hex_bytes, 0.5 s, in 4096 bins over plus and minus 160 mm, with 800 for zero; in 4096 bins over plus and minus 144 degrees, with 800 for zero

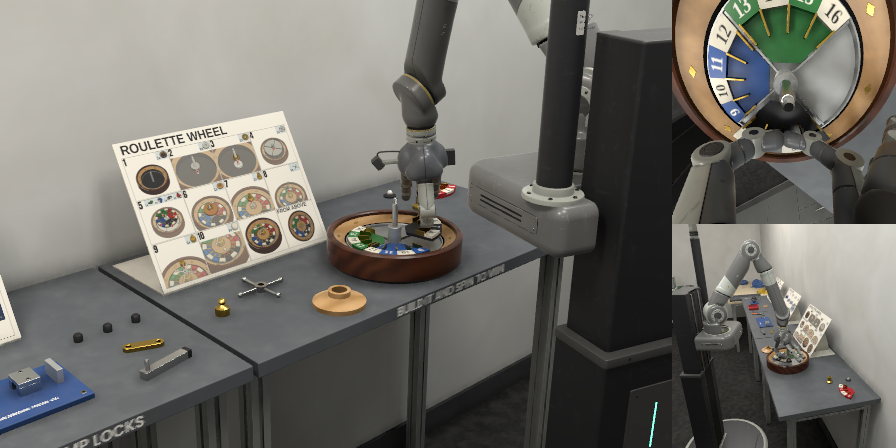R 185 621 1691, 8 100 3, 0 -3 100, 0, tips 0 -11 158, 30 127 155, 0 7 160, -30 127 155. Base. Camera 701, 0 35 94, 100 0 0

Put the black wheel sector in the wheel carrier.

8347F99088027FE801FFF800800800800800800800800800800800800800800800
